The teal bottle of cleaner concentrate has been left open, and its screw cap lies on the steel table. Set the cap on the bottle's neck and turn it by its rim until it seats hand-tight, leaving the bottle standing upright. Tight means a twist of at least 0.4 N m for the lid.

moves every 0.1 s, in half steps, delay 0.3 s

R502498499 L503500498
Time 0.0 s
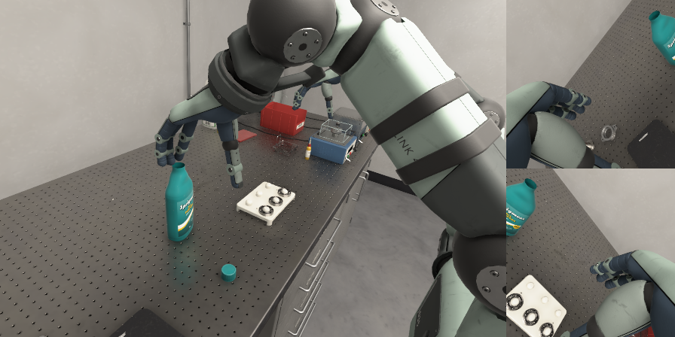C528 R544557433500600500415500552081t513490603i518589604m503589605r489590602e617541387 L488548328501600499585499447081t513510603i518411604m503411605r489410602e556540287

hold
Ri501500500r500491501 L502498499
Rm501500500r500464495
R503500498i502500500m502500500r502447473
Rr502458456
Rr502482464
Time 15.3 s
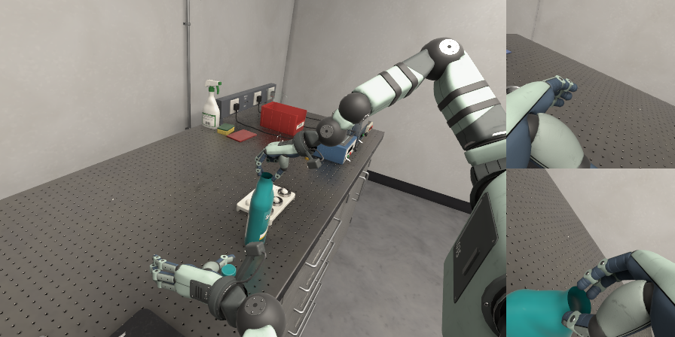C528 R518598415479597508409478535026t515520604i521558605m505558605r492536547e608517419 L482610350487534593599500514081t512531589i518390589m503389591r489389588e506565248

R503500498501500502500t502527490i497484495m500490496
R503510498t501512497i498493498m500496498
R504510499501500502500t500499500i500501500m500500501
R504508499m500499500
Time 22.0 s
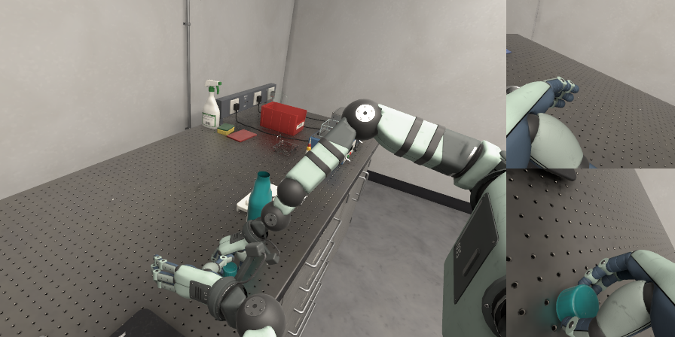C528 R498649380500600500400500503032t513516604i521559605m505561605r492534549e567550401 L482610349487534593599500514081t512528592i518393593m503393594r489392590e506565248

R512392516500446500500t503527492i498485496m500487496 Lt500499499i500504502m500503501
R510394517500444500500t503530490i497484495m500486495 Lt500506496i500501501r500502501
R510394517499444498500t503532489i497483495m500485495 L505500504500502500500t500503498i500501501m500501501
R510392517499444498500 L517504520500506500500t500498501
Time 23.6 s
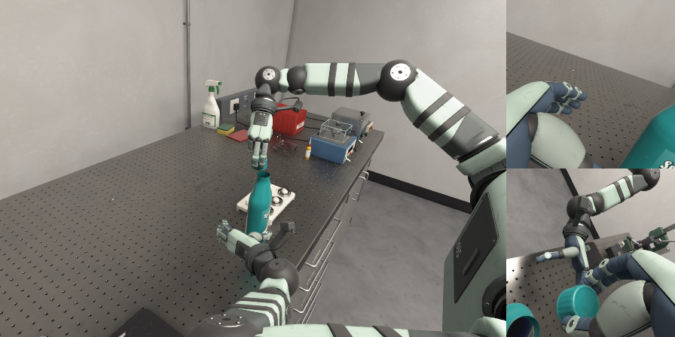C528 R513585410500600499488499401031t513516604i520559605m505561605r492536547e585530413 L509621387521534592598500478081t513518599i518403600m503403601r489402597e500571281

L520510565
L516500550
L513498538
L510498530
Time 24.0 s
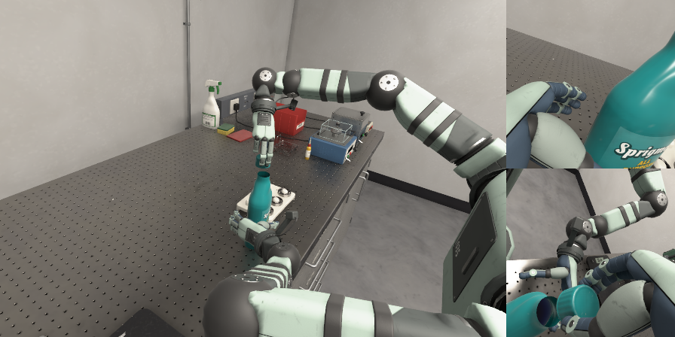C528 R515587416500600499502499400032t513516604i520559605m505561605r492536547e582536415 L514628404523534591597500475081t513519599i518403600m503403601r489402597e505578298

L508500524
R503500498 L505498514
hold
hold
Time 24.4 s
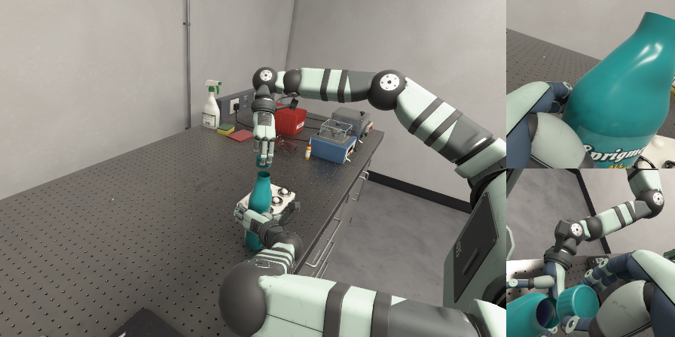C528 R515587416500600499502500400032t513516604i520559605m505561605r492537547e582535414 L517628414523534591597500476081t513519599i518403600m503403601r489402597e508580306

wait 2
R502498496
R501498494 L499498496
R502500493
R502500493 L501498494
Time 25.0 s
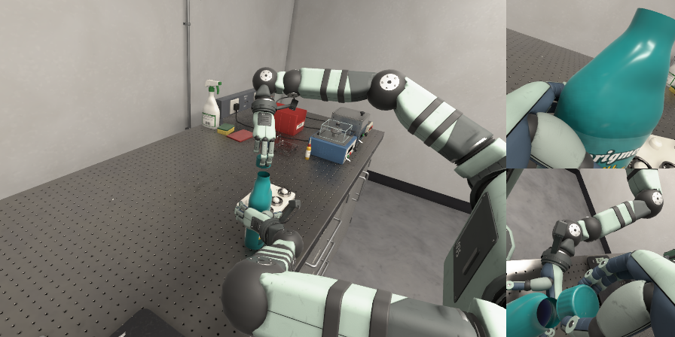C528 R515587416500600499502499400032t513516604i520559605m505561605r492537547e582535415 L517628415523534591597500476081t513519599i518403600m503403601r489402597e509581308

hold
hold
Lt500498500r500501501
Lt500494503i500504503m500504503r500504503
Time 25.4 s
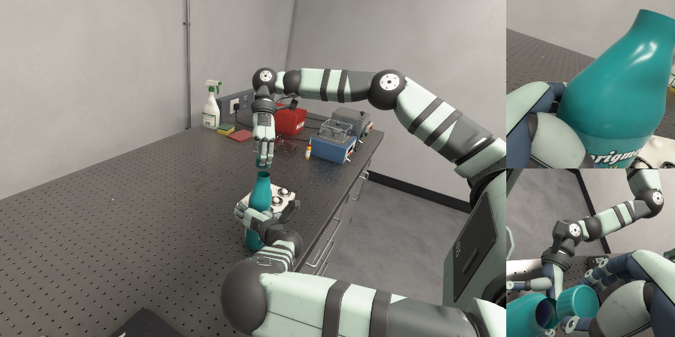C528 R515587415500600499502499400032t513516604i520559605m505561605r492537547e582535414 L517628415523534591597500476081t513519599i518403600m503403601r489402597e509580307

Lr500505503
Li500506503m500505503r500506503
Lt500495502i500507503m500506502r500506502
Lt500494503i500506503m500506502r500505502
Lt500495502m500505501r500504501
Lt500496501i500503501m500504500r500505500
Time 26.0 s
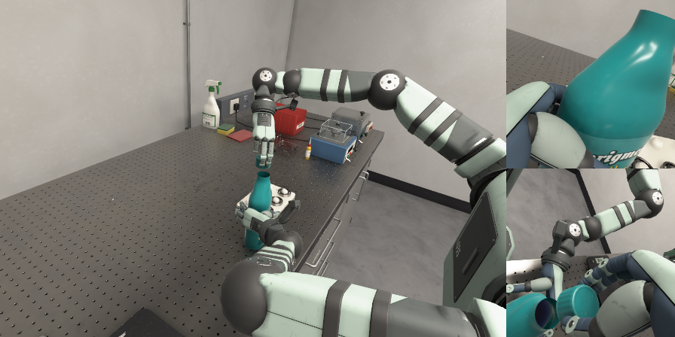C528 R515587415500600499502499400032t513516604i520559605m505561605r492537547e582535414 L517628415523534591597500476081t513514602i517407602m503407604r490407600e509580307

Lt500495501i500503501m500505500r500505500
Lt500495500i500499500m500505500r500505500
Lt500495500m500506500r500506500
Lt500495500m500505500r500505500
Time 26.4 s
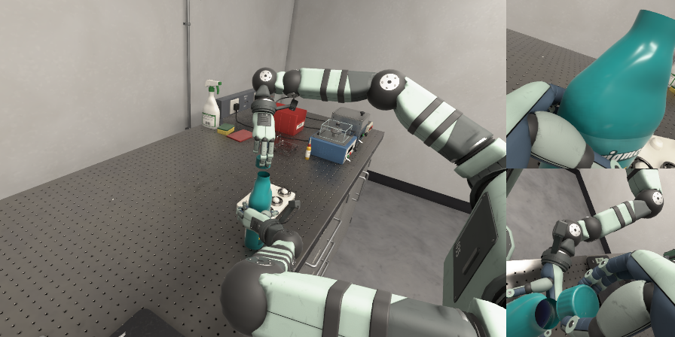C528 R515587415500600499502499400032t513516604i520559605m505561605r492537547e582535414 L517628415523534591597500476081t513508604i517413605m503413605r490412602e509580307

Lt500495500m500505500r500505500
Lt500495500m500505500r500505500
Lt500495500m500505500r500505500
Lt500495500m500505500r500505500
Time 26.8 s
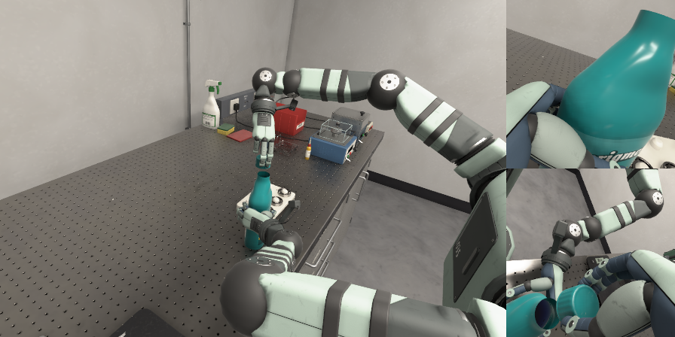C528 R515587415500600499502499400032t513516604i520559605m505561605r492537547e582535414 L516628415523534591597500476072t513501605i517414605m504420605r490420602e509580307

Rt500522494 Lt500495500m500499500r500501500
Lt500497500i500501500m500501500r500499500
Lt501484499i500508502m500505500
Lt502471496i500515503m500510499r500503500
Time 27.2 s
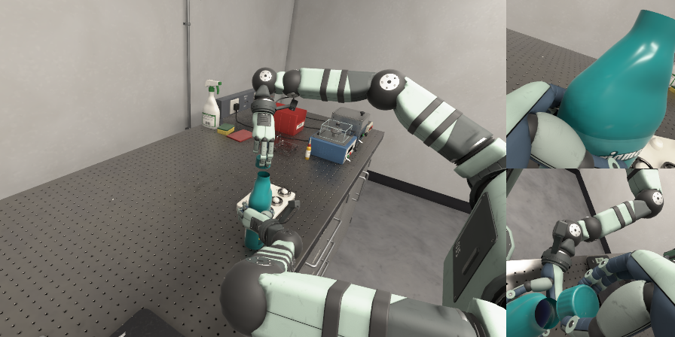C528 R515587415500600499502499400032t513516604i520559605m505561605r492537547e582535414 L516628415523534591597500476064t513496604i517414605m504424605r490425602e509580307

Lt502465493i500517503m500512499
Li500514502r500502500
Lt502464491m500512498r500503500
Li500510501
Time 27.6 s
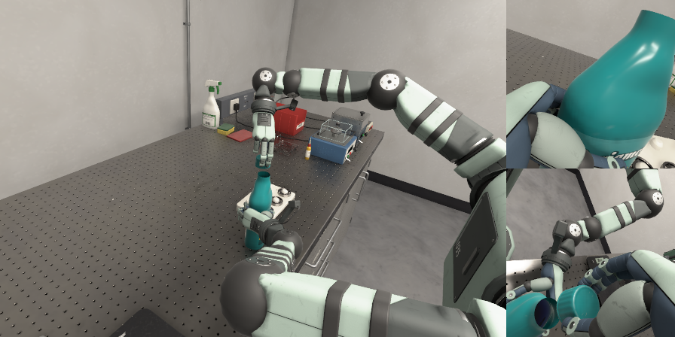C528 R515587415500600499502499400032t512515604i520559605m505561605r492537547e582535414 L516628415523534591597500476059t513494605i517419607m504425605r490425602e509580307

Rt503523494
hold
hold
hold
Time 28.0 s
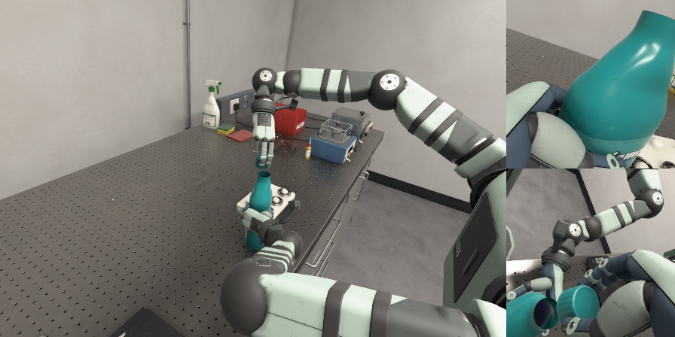C528 R515587415500600499502499400032t512515604i520559605m505561605r492537547e582535414 L517628415523534591597500476056t513493605i517423607m503426605r490426602e509580307

R503502498503500498500
R504506499506500495500
R507508500508500494500
R507510500508500494500
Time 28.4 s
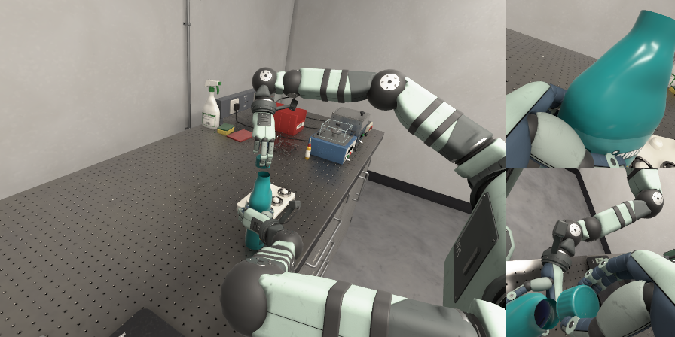C528 R515587415500600499502499400032t513515604i520559605m505561605r492537547e582535414 L517628415523534591597500476056t513492605i517423607m503425605r490425602e509580307

R506510498508500494500
R504510499508500494500
R504510499
R506510501
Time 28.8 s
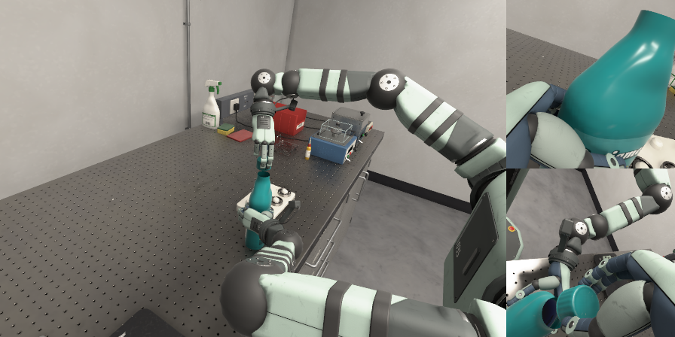C528 R516589416504600505502504400032t513515604i520559605m505561605r492537547e581535413 L517628415523534591597500476056t513492605i517423607m503425605r490425602e509580307

R506506501
R507502502 Lt501465492i500508501
R507500502498500501500
R507500502495500504500
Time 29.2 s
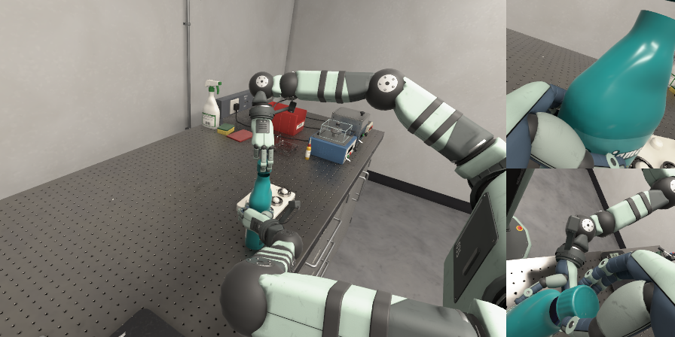C528 R516591416506599508502508400032t513515604i520559605m505561605r492537547e580535412 L517628415523534591597500476056t513492605i517423607m503425605r490425602e509580307

R506502501492500506500
R506504501490500507500
R504506499490500507500
R503508498492500506500
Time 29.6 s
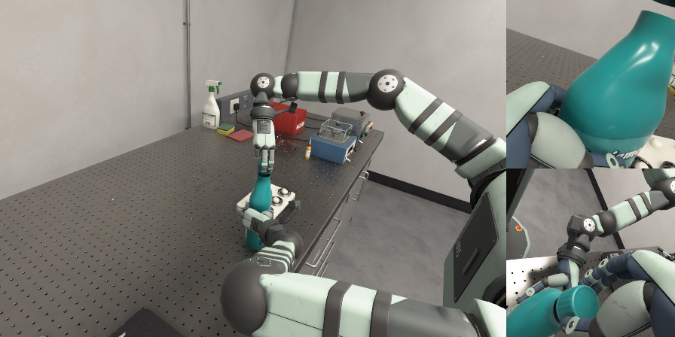C528 R517592417505600506502506400032t513515604i520559605m505561605r492537547e580535413 L517628415523534591597500476056t513493605i517423607m503425605r490425602e509580307

R502512496
R502512496
R502510496
R502510496 Lt500465492m501513499
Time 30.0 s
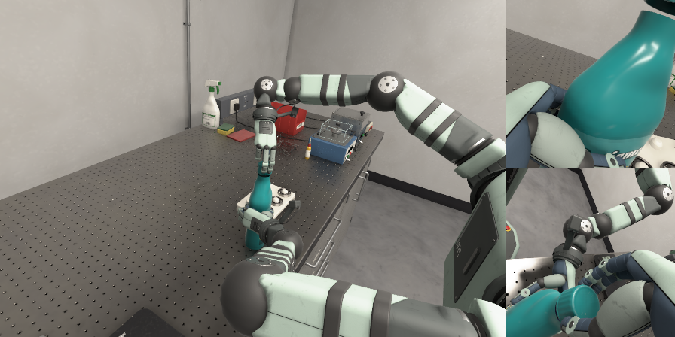C528 R517593417500600500502500400032t513515604i520559605m505561605r492537547e582537416 L517628415523534591597500476056t513493605i517423607m503425605r490425602e509580307

R503510498
R503508498t502524493i498488497
R502512499t503528492i498486497m500487496
R502512499t503531490i498485496m499486495
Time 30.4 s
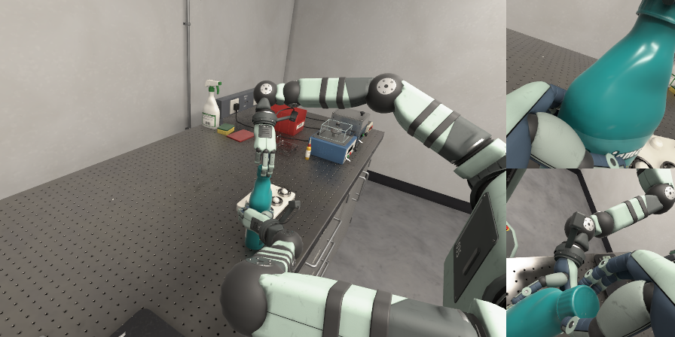C528 R517595417500600499502499400032t513515604i520559605m505561605r492537547e582538416 L517628415523534591597500476056t513493605i517423607m503425605r490425602e509580307

R502498499t503532489i498484495m499485495
Li501507501r500505500
hold
hold
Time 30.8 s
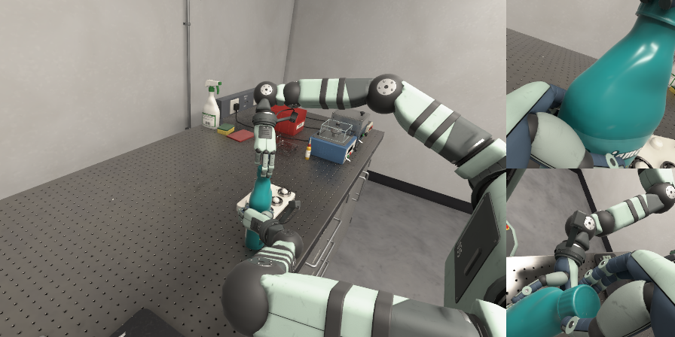C528 R517596417500600499502499400032t513515604i520559605m505560604r492537547e582538416 L517628415523534591597500476056t513492605i517422607m504425605r490425602e509580307

hold
hold
R503502498500526500500
R503502498500556500500
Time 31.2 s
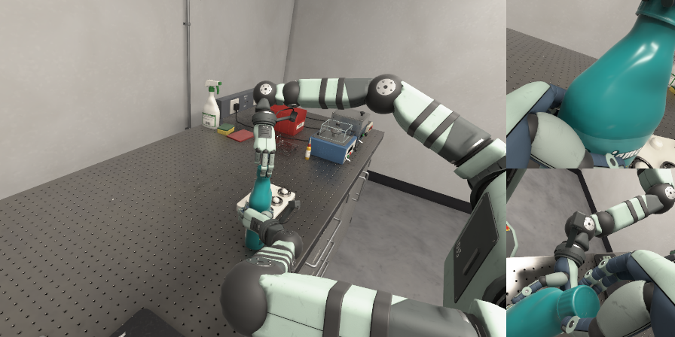C528 R517596417500600499502499400031t513516604i520559605m504560604r492537547e582538416 L517628415523534591597500476056t513492605i517422607m504425605r489425602e509580307

R504502499500582500500 L502500499
R504502499502598499500
R503502500502606499500
R504502502500608500500
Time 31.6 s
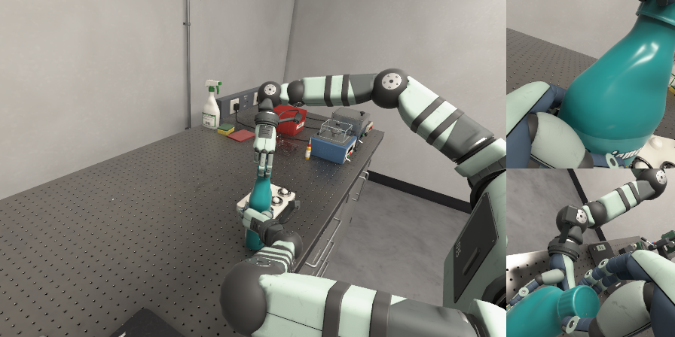C528 R517596417500600499483499401031t513516604i520558605m504560604r492537547e586533417 L517628415523534591597500476056t513492605i517422607m504425605r489425602e509580307

R504502502500610500500
R506502501502610499500e531460482
R504502499502608499500
R506504501502608499500
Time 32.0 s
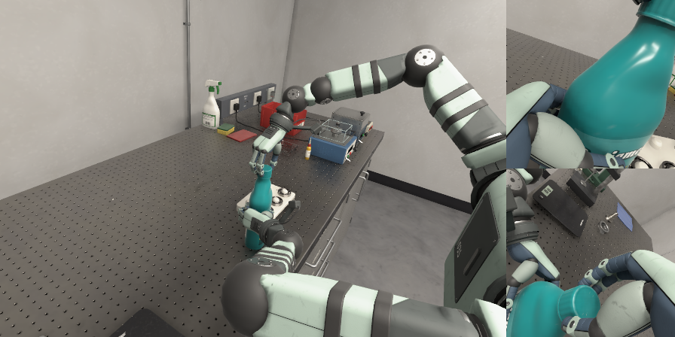C528 R517596416500600499421499439031t512516604i520559605m504561605r492537547e600520418 L517628415523534591597500475056t513492605i518422607m504425605r489425602e509580307

R503502500502608499500
R504502499502608499500
R502502499500608500500
R503502500500608500500
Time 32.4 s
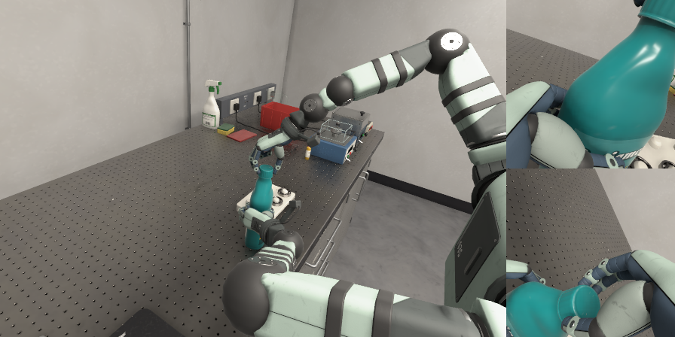C528 R517596417500600499401500513031t512516604i520559605m504561605r492537547e604511412 L517628415523534591597500475056t512492605i518422607m504425605r490425602e509580307

R504502499502610499500
R503502498502606499500
R502502496500592500500 Lt502465491i499505500m499513498r500505501
R505500496500570500500
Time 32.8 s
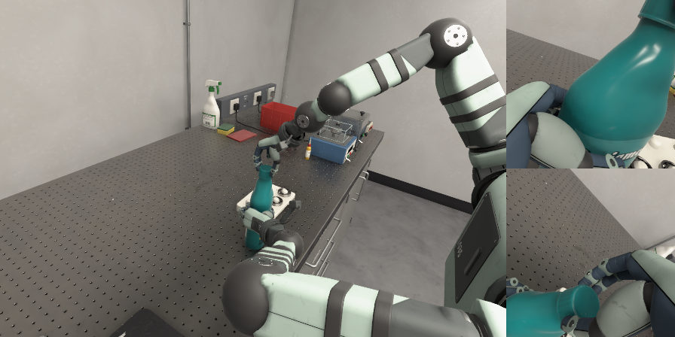C528 R517596417500600499439501579031t513516604i520559605m504560605r492537547e591509396 L517628415523534591597500475056t512493605i518423607m504425605r490425602e509580307

R506500498500540500500
hold
hold
R503498500500500500500
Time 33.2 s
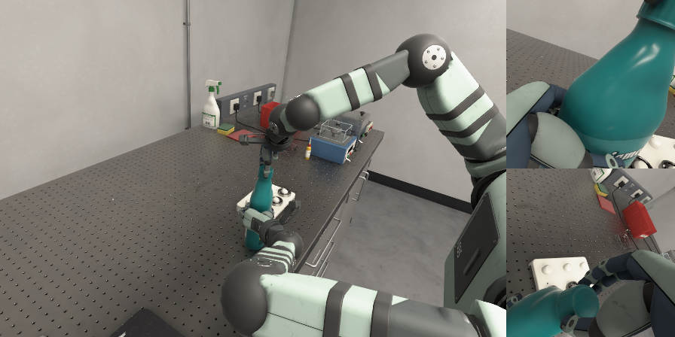C528 R517596417500600500501500600031t514516604i520559605m504560605r492537547e576516383 L517628415523534591597500475056t512492605i518424607m503425605r490425603e509580307

hold
hold
hold
Rt501532489
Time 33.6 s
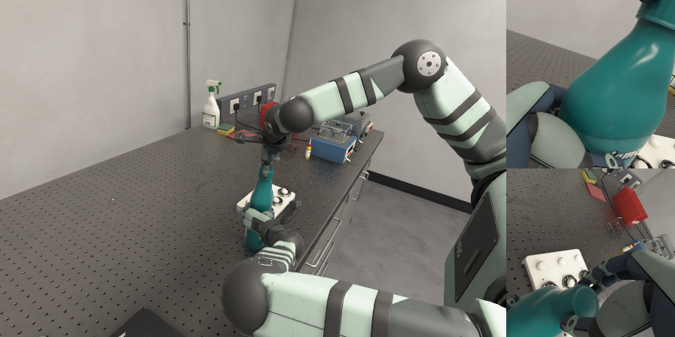C528 R517596417499600500508500600031t514516604i520559605m504560605r492537547e574518381 L517628415523534591597500475056t512492605i517423607m503424605r490425603e509580307

Rt500530490
R506500498t500515497i499492498m500493498
R506500498499498498500t501500500i500501500m500499500 Lt503466492i500506501m500515498
Rm500501500
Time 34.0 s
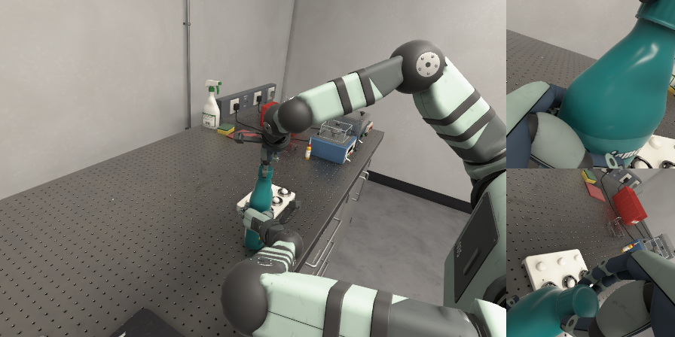C528 R517596417499600500508500600031t514516604i520559605m504560605r492537547e574518381 L517628415523534591597500475056t512492605i517423607m503424605r490424603e509580307

Rt499500500
Rt499500500i499500500m500501500
R503500498t499499500i499501500m500501500
R503500498499484498500t499496500i499505500m500505500r500500501
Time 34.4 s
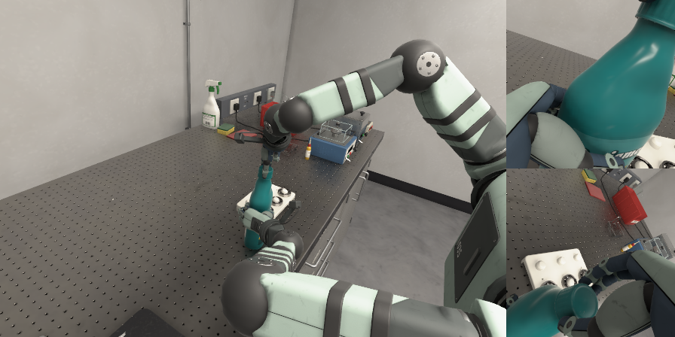C528 R517596417500600500508500600035t515514604i521561605m505562605r492537547e574518381 L517628415523534591597501475056t512492605i518423607m503424605r490424603e509580307

R503500498500460500500t498493499i499509499m500509500r500499504
R503498500500434500500t498494500i499510499r500499504
R503498500500416500500t499497500i500505500m501504500r500499504
R502498499500406500500i500501500r500499504
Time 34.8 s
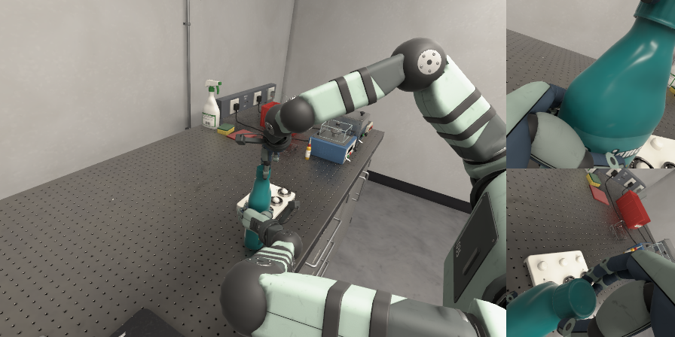C528 R517597417500600499500501600042t514511604i520566606m505565605r492537547e575517382 L516628415523534591597500476056t513492605i517422607m503424605r489425603e509580307

R502498499500402500500t500501500i500498500r500499504
R502498499498404501500r500499503
R503500498498404501500r500499502
R503500498500404500500
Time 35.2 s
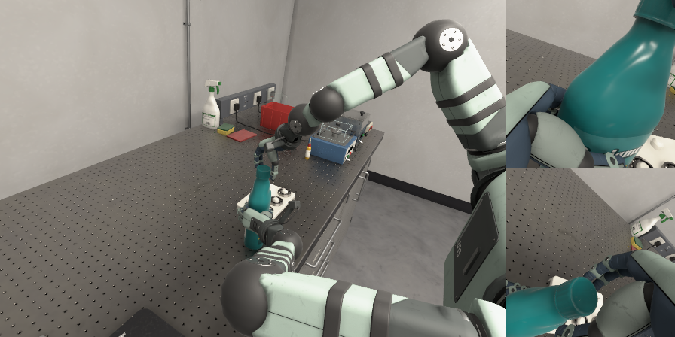C528 R517596417501600500442500581052t513507604i520572605m505571605r492535553e587509392 L516628415523534591597500476056t513491605i517422607m503424605r489425603e509580307

R502500499500402500500
R500500500499402498500
R500500500499402498500
R500498497500402500500
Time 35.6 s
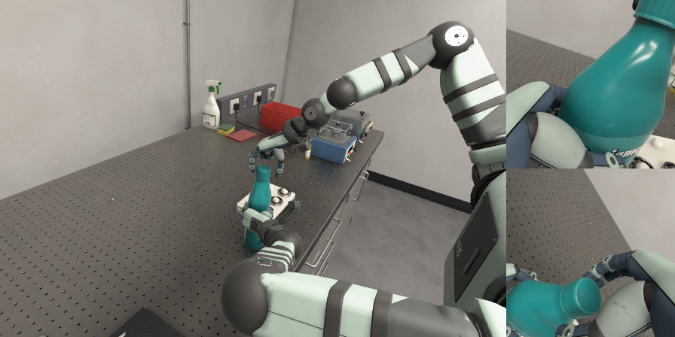C528 R517596416500600500405500532051t513508604i520571605m506571605r492534555e601509407 L516628415523534591597500476056t513491605i517422607m503424605r489424603e509580307

R500498497498404501500 Lt501467492m500515499r501505500
R502498499500414500500
R502500499500428500500
R502500496500452500500
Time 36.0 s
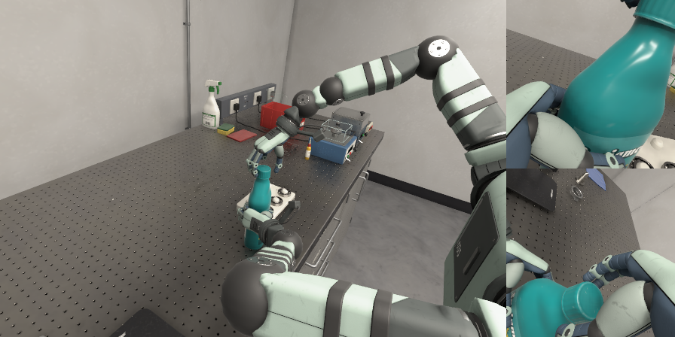C528 R517596417500600500411500453051t513508604i520571605m506571605r492534555e603516416 L516628415523534591597500476056t513491605i517422607m503424605r489424603e509580307

hold
R503498498500496500500
hold
Rt500501500i500499500
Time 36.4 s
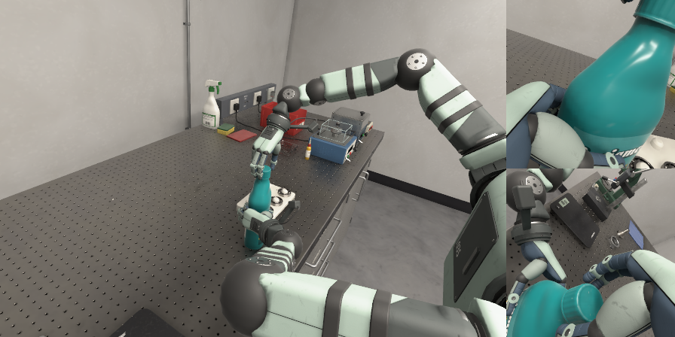C528 R517597417500600500441500419051t513508604i520571605m506571605r492534555e596523418 L516628415523534591597500476056t513491605i517422607m503424606r490424603e509580307

R498500497t500505500i500495500m500496500
R495500496t500506500i500494500m500495500
R496498495m500495500
R499498496500502500500t500504500i500496500m500495500
